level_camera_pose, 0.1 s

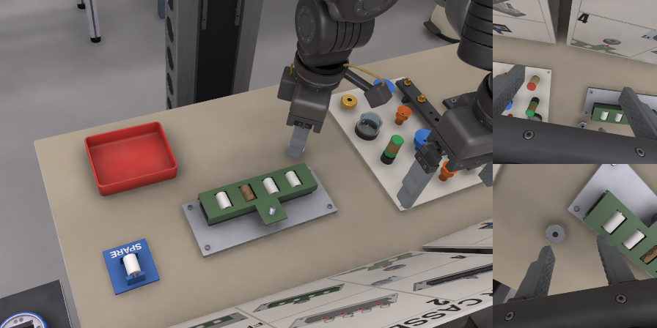R 146 560 497, 0 100 0, -24 0 -97, 50. L 298 456 345, 0 100 0, -94 0 -33, 110. Camera 635, 9 79 61, 99 -12 0
R537640374500600500476500403050 L574614336500600500406500467110

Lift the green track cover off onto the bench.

R533638363500600500446500416050
